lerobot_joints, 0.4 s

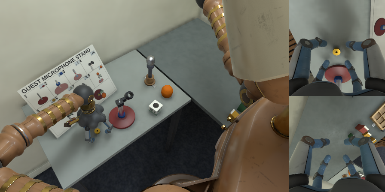R joints 30 100 88 117 80 88 -39, 120 -760 268, 0 0 -100, 31 95 0, 70, tips 0 -45 179, 45 0 179, 0 45 179, -45 0 179. L joints 31 90 -111 108 -97 70 108, 608 64 37, 0 0 -100, 87 49 0, 86, tips 0 52 179, 56 0 179, 0 -53 179, -56 0 179. Torso joints 306. Camera 103 276 973, 39 -45 -80, -75 -66 0
{"right_j1.pos": 30.5, "right_j2.pos": 99.8, "right_j3.pos": 87.6, "right_j4.pos": 116.6, "right_j5.pos": 80.3, "right_j6.pos": 88.1, "right_j7.pos": -39.1, "right_grip.pos": 36, "right_thumb_x.pos": 0.0, "right_thumb_y.pos": -44.9, "right_thumb_z.pos": 178.6, "right_index_x.pos": 44.7, "right_index_y.pos": 0.3, "right_index_z.pos": 178.8, "right_middle_x.pos": 0.4, "right_middle_y.pos": 44.6, "right_middle_z.pos": 179.3, "right_ring_x.pos": -45.0, "right_ring_y.pos": -0.2, "right_ring_z.pos": 179.2, "left_j1.pos": 30.6, "left_j2.pos": 89.9, "left_j3.pos": -111.0, "left_j4.pos": 107.6, "left_j5.pos": -96.8, "left_j6.pos": 70.0, "left_j7.pos": 107.6, "left_grip.pos": 44, "left_thumb_x.pos": 0.0, "left_thumb_y.pos": 52.5, "left_thumb_z.pos": 178.8, "left_index_x.pos": 56.0, "left_index_y.pos": 0.0, "left_index_z.pos": 179.2, "left_middle_x.pos": 0.2, "left_middle_y.pos": -53.0, "left_middle_z.pos": 179.1, "left_ring_x.pos": -55.5, "left_ring_y.pos": 0.1, "left_ring_z.pos": 179.3, "t1.pos": 305.5}

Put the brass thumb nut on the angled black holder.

{"right_j1.pos": 30.5, "right_j2.pos": 99.8, "right_j3.pos": 87.6, "right_j4.pos": 116.6, "right_j5.pos": 80.3, "right_j6.pos": 88.0, "right_j7.pos": -39.1, "right_grip.pos": 36, "right_thumb_x.pos": 0.0, "right_thumb_y.pos": -45.2, "right_thumb_z.pos": 178.8, "right_index_x.pos": 44.4, "right_index_y.pos": 0.3, "right_index_z.pos": 178.7, "right_middle_x.pos": 0.4, "right_middle_y.pos": 44.7, "right_middle_z.pos": 179.2, "right_ring_x.pos": -44.7, "right_ring_y.pos": -0.2, "right_ring_z.pos": 179.0, "left_j1.pos": 30.2, "left_j2.pos": 88.6, "left_j3.pos": -112.5, "left_j4.pos": 106.7, "left_j5.pos": -98.5, "left_j6.pos": 69.0, "left_j7.pos": 107.8, "left_grip.pos": 27, "left_thumb_x.pos": 0.0, "left_thumb_y.pos": 37.5, "left_thumb_z.pos": 178.8, "left_index_x.pos": 36.9, "left_index_y.pos": 0.0, "left_index_z.pos": 179.2, "left_middle_x.pos": 0.2, "left_middle_y.pos": -36.9, "left_middle_z.pos": 179.2, "left_ring_x.pos": -38.7, "left_ring_y.pos": 0.1, "left_ring_z.pos": 179.3, "t1.pos": 305.6}
